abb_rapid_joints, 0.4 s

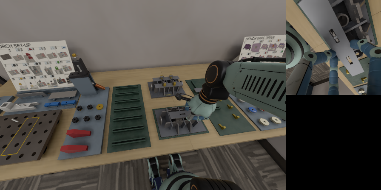R joints 13 -24 132 2 61 47, 233 -54 124, 0 -2 -100, 49 -87 2, 21, tips 0 -2 143, 38 24 146, -8 6 139. Torso joints 146. Base. Camera 59 200 536, 64 -9 -77, -14 -99 0
MoveAbsJ [13.1,-24.1,131.9,2.0,60.5,46.8], vmax, fine, tool0;
g_MoveTo 21.5;
Set_thumb [0.0,-1.6,143.1];
Set_index [38.2,23.5,146.3];
Set_middle [-8.0,5.6,139.4];
Set_torso [146.0];
Set_base [0.0,0.0,0.0];

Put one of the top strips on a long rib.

MoveAbsJ [12.1,-24.0,134.4,2.2,58.2,47.7], vmax, fine, tool0;
g_MoveTo 6.6;
Set_thumb [0.0,11.4,134.8];
Set_index [12.2,6.8,137.8];
Set_middle [-0.7,0.8,134.8];
Set_base [-0.1,-0.2,0.0];
